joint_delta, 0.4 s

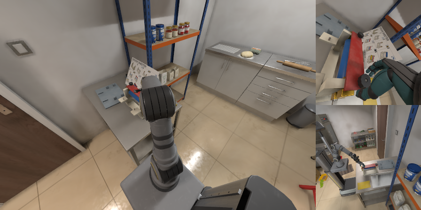R joints 15 13 -17 107 -2 23 9, 479 -243 198, 0 0 -100, 79 -61 0, 48, tips 12 9 105, 18 69 105, 3 70 105. Torso joints 583. Base. Head -43 47. Camera -2 103 716, 50 -47 -73, -69 -73 0

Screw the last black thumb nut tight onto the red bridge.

R500500500500500500500486t500507500i500492500m500492500 B500500500 E500500
